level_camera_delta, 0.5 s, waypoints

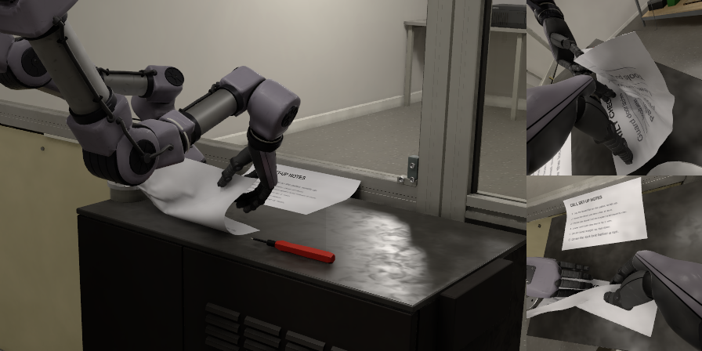R -63 439 1624, -76 61 21, 62 59 52, 12, tips 20 39 125, 21 53 123, 5 80 125, -14 80 122, -35 80 110. L -167 502 1727, 1 100 -2, -68 2 73, 96, tips 12 11 123, 26 -104 125, 5 -105 125, -16 -104 122, -39 -100 105. Base. Camera 515, 0 25 97, 100 -1 0

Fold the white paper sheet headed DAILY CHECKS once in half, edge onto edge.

R491524497480521510488t502507498i499493497m500500500r500501500l500500500 L499502499500500500500t500500500i500500500m500501501r500500500l499498499
